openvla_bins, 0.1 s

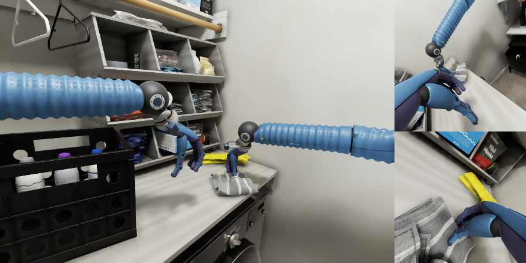R 167 206 906, 0 100 8, -26 -8 96, 20, tips 15 24 144, 23 61 142, 6 57 142, -10 56 137. L -38 114 601, -5 97 24, -78 12 -62, 58, tips 15 -5 144, 23 -78 142, 6 -78 142, -10 -79 138. Camera 432, 5 -97 -24

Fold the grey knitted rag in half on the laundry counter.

128 128 127 126 128 128 3 128 129 128 128 127 128 128 127 128 128 127 128 128 128 128 128 128 128 127 128 128 128 128 128 128 128 128 128 128 128 128
